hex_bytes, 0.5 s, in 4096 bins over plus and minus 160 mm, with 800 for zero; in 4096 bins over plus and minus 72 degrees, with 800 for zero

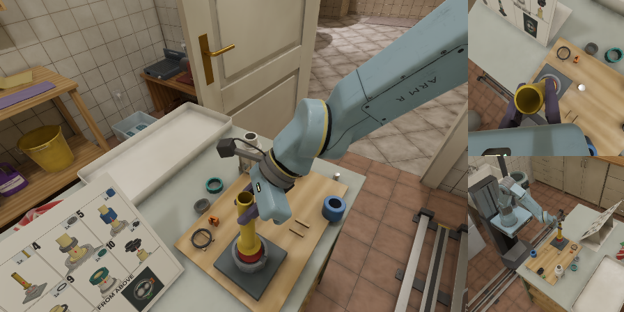R -19 372 274, -64 76 -8, -13 -1 99, 30. Camera 603, -6 68 73, 100 9 0

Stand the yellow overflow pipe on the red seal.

7D881B83F8047F3803FFF
